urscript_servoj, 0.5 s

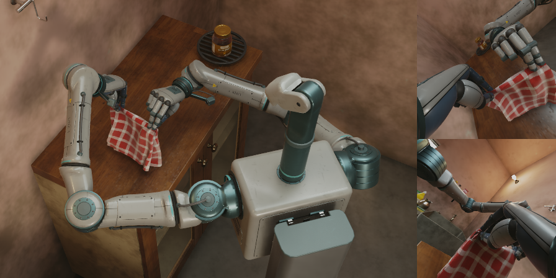R joints 68 -3 114 63 -7 -82 -60, 390 271 1070, -49 68 -54, -37 40 84, 0, tips 16 43 122, 22 56 121, 7 53 125, -8 29 64, -17 31 56. L joints 116 88 87 101 -36 -96 -1, 477 358 1085, 0 0 -100, -68 73 0, 0, tips 18 -43 122, 23 -57 122, 6 -51 123, -8 -29 64, -17 -31 56. Torso joints 778. Camera -656 421 2358, 59 -18 -79, -27 -96 1
servoj([1.1943, -0.0572, 1.9910, 1.1033, -0.1300, -1.4236, -1.0447]) # right
rq_move(255) # right
set_thumb([0.016, 0.043, 0.122]) # right
set_index([0.022, 0.056, 0.121]) # right
set_middle([0.007, 0.053, 0.125]) # right
set_ring([-0.008, 0.029, 0.064]) # right
set_little([-0.017, 0.031, 0.056]) # right
servoj([2.0273, 1.5285, 1.5131, 1.7697, -0.6346, -1.6786, -0.0123]) # left
rq_move(255) # left
set_thumb([0.018, -0.043, 0.122]) # left
set_index([0.023, -0.057, 0.122]) # left
set_middle([0.006, -0.051, 0.123]) # left
set_ring([-0.008, -0.029, 0.064]) # left
set_little([-0.017, -0.031, 0.056]) # left
set_torso([0.778])

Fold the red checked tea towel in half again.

servoj([1.1985, -0.0355, 2.0066, 1.0451, -0.0690, -1.5156, -1.0305]) # right
rq_move(254) # right
set_thumb([0.019, 0.069, 0.108]) # right
set_index([0.021, 0.049, 0.119]) # right
set_middle([0.005, 0.036, 0.115]) # right
set_ring([-0.008, 0.029, 0.063]) # right
set_little([-0.016, 0.031, 0.057]) # right
servoj([2.0175, 1.4462, 1.4956, 1.7386, -0.6691, -1.6163, -0.0033]) # left
set_thumb([0.019, -0.071, 0.107]) # left
set_index([0.021, -0.047, 0.119]) # left
set_middle([0.004, -0.036, 0.115]) # left
set_ring([-0.009, -0.029, 0.063]) # left
set_little([-0.016, -0.031, 0.057]) # left
